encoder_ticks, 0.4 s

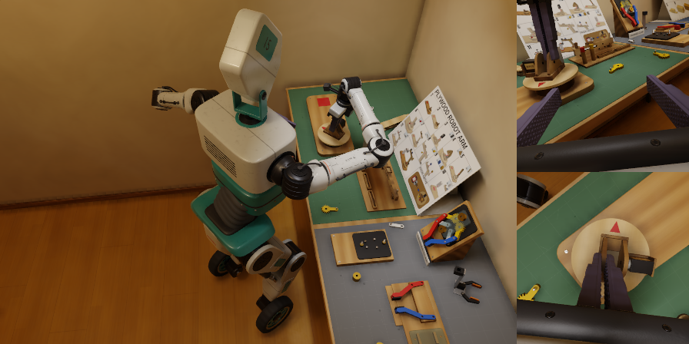R joints 81 16 -78 82 -93 89 -35, 488 7 99, -3 21 -98, 98 17 0, 5. L joints -29 64 -9 125 -38 34 -103, 323 121 80, 33 -93 -18, -94 -33 0, 128. Torso joints 309. Base. Camera -522 -830 1407, 37 51 -77, 77 -64 -5
2974,2227,1165,2980,991,3056,1648,5,1720,2773,1947,3470,1612,2432,879,128,309,0,0,2048

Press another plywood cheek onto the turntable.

2976,2228,1167,2976,993,3060,1645,16,1720,2772,1945,3469,1611,2433,878,128,310,0,0,2048
